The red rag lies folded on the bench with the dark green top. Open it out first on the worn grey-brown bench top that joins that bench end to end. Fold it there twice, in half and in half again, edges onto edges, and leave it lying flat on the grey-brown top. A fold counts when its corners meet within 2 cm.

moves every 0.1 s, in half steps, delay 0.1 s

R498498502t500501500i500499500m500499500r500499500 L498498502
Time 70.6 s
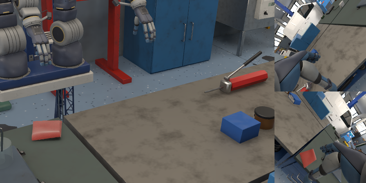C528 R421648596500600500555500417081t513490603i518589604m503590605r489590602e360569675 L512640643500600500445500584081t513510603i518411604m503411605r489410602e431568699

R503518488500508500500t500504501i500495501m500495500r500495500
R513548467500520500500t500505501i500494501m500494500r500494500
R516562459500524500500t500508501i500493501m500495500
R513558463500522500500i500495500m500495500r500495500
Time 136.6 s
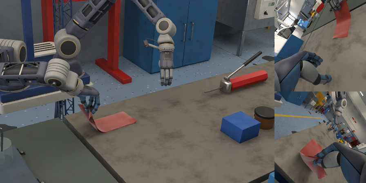C528 R470684571505600504582493556000t512531606i519541605m504542606r490538602e371652575 L536681628500600500494500600044t512489604i518432605m503433605r490432602e484603707

R537486530489500515500
R524492520491500511500
R511496509
hold
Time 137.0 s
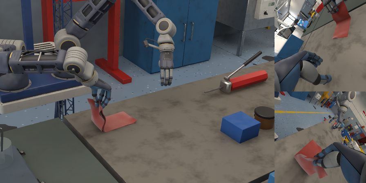C528 R476682575497600498583504556000t512531606i519541605m504542606r490538602e379646577 L536681628500600500494500600044t512489604i518432605m503433605r490432602e484603707

hold
hold
R522500520493500509500
R547504536486498521500e577476519
R558508543482496524500
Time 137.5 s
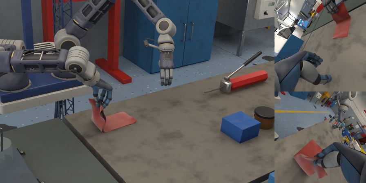C528 R479682578492600494582510556000t512531606i519541605m504542606r490538602e387643579 L536681628500600500494500600044t512489604i518432605m503433605r490432602e484603707

R557514541482498524500
R553518541484500525500
R549528539484500523500
R543538532486500519500
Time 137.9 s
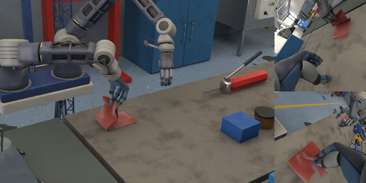C528 R491686585474595482578532555000t512531606i519541605m504542606r490538602e406639587 L536681628500600500494500600044t512489604i518432605m503433605r490432602e484603707

R538544528489500515500
R528544523491500511500
R520538518493500507500e537524511
R513530511495500506500
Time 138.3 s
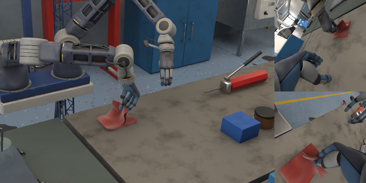C528 R498695591464590475573544552000t512531606i519541605m504542606r490538602e417643591 L536681628500600500494500600044t512489604i518432605m503433605r490432602e484603707

R507522509496500504500
R502510504
hold
R498498500
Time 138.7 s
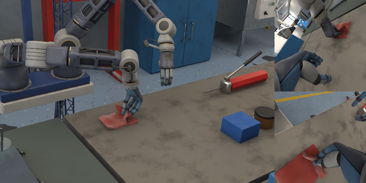C528 R500700592462588473572547551000t512531606i519541605m504542606r490538602e420644592 L536681628500600500494500600044t512489604i518432605m503433605r490432602e484603707

hold
hold
R500498502495500506500
R504500502491500515500
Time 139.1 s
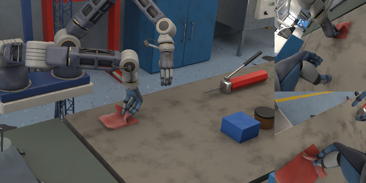C528 R500700592460587472572549550000t512531606i519541605m504542606r490538602e421644593 L536681628500600500494500600044t512489604i518432605m503433605r490432602e484603707

R506502503486502521500
R506502503484502523500
R506498505491502511500t503524490i497488494m500495497r500502501
R505494507507500491500t502514495i498496498m500499498r500505501
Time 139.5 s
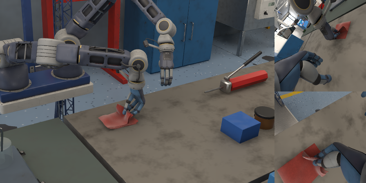C528 R501700592449579465565562544000t512531606i520541605m504542606r490539602e429644600 L536681628500600500494500600044t512489604i518432605m503433605r490432602e484603707

R506492505516500475500t501498498i499508500m500509499r499513500
R507492507519500470500t500488500i498514501m500514501r499518500
R511494509521500470500t501492499i499512499m500511500r500511500e457514464 L498498502
R515496511523500468500t500486500i499512500m500511500r501509500e461522464
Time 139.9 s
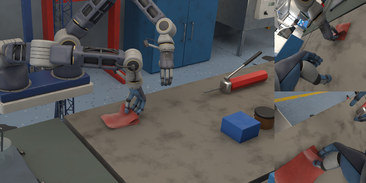C528 R504699594466591477575541552016t512525605i518553606m504554606r489555602e421645593 L536681629500600500494500600044t512489604i518432605m503433605r490432602e484603707

R517500514521500468500t500492500i499509500m500508500r501507500e465526467 L498498500
R521500516521500470500t500488500i500512500m500512500r500512500e470532471
R524500518521500470500
R526500520521500470500
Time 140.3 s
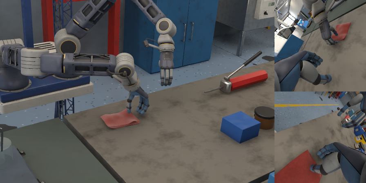C528 R509700597488599492581514556040t512513605i518566605m504566605r489566602e414651587 L536681628500600500494500600044t512489604i518432605m503433605r490432602e484603707

R526494520518500474500
R526488518514500479500r500501500
R517468512507502487500
R498442498502502498500
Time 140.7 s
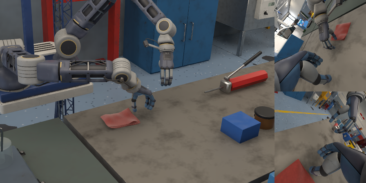C528 R515697601503600502583496556044t512511605i518567605m504568605r489568602e413655585 L536681628500600500494500600044t512489604i518432605m503433605r490432602e484603707

R476432480497504506500e490464503
R459440466493504509500e478462500
R446452457491506513500e468464497
R442460455491506513500
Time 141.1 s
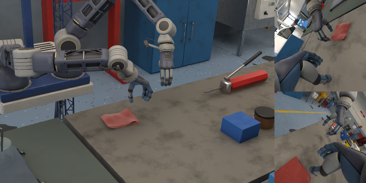C528 R507684594497600498584504553044t512511605i518567605m504568605r489568602e408647585 L536681628500600500494500600044t512489604i518432605m503433605r490432602e484603707

R455474466495504510500
R479488484
R494498497
hold
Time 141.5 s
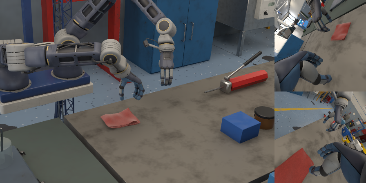C528 R502681590493600496585508552044t512511605i518567605m504568605r489568602e405644584 L536681628500600500494500600044t512489604i518432605m503433605r490432602e484603707

Rt500502500i500499500m500499500r500499500
R495514512500502498500t500504500i500498500r500498500
R485538529503506492500t501511499i500494500m500497500r500496500
R481558536505506490500t500503500i500498500m500499500r500497500
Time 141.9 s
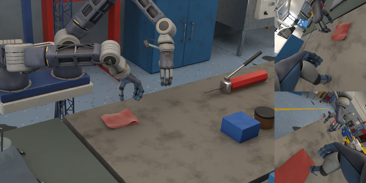C528 R501685592495600497586506550038t513515604i518565605m504567605r489566602e401644583 L536681628500600500494500600044t512489604i518432605m503433605r490432602e484603707

R483566533505506492500t501510498i500494499m500496499
R488562525505504494500t500497500i500499500m500498500e480534482
R491554515502502496500i500501500
R495542510i500502501
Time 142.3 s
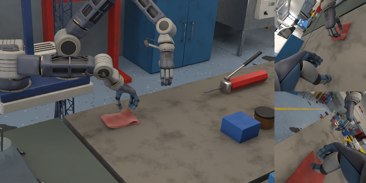C528 R498699598499600500588501548033t513518604i518562605m504564605r489564602e396650579 L536681628500600500494500600044t512489604i518432605m503433605r490432602e484603707

R497530506
R498518502
hold
R498504500500500500500
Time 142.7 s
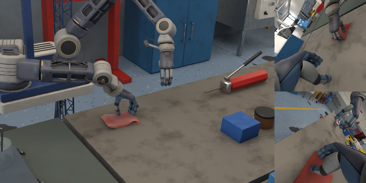C528 R498703598500600500588500548035t513515604i518563606m504563605r489564602e396652579 L536681628500600500494500600044t512489604i518432605m503433605r490432602e484603707

hold
hold
R485460493500504502500t500498500i500503499m499502501r500502500
R471418483500510504500t499494500i500507499m499507501r500506500
R456404472498516504500t500494500e457440508
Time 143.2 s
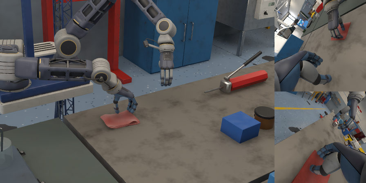C528 R495695596499600500590501544040t513513604i518566605m503566606r489566602e393646579 L536681628500600500494500600044t512489604i518432605m503433605r490432602e484603707

R443414465497522506500t500495500i500505500r500505500e443446507
R434424456497526506500t500493501i500507501m501507500r500507500
R428432453497528506500t500495501i500504501m501505500r500505500
R424438451499528508500t500490500i500509500m500510500r500509500
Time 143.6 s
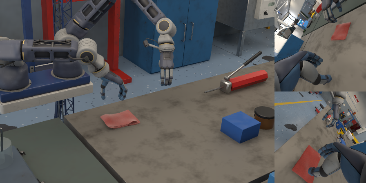C528 R482678587495600498596505527056t512505605i518574606m503574606r489574602e379634582 L536681628500600500494500600044t512489604i518432605m503433605r490432602e484603707

R426446453499526508500
R454468472498516504500
R483488490500506502500
R498498500e500506498
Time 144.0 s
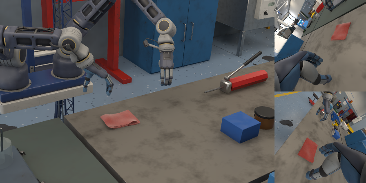C528 R472671580492600499599509515070t512498605i518580605m503581606r489581603e370627585 L536681628500600500494500600044t512489604i518432605m503433605r490432602e484603707

Re502508496
hold
hold
R498498502
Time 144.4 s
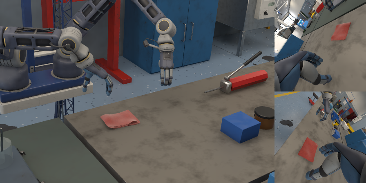C528 R472671580491600499599509515070t512498605i518580605m503581606r489581603e371628584 L536681628500600500494500600044t512489604i518432605m503433605r490432602e484603707

hold
hold
hold
hold
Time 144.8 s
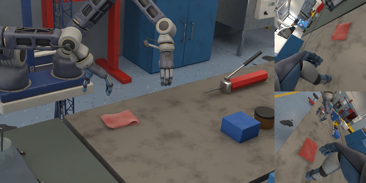C528 R472671580491600499599509515070t512498605i518580605m503581606r489581603e370628584 L536681628500600500494500600044t512489604i518432605m503433605r490432602e484603707

hold
hold
hold
hold
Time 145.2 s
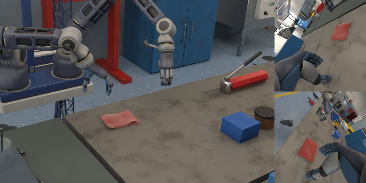C528 R472671580491600499599509515070t512498605i518580605m503581606r489581603e370628584 L536681628500600500494500600044t512489604i518432605m503433605r490432602e484603707

done
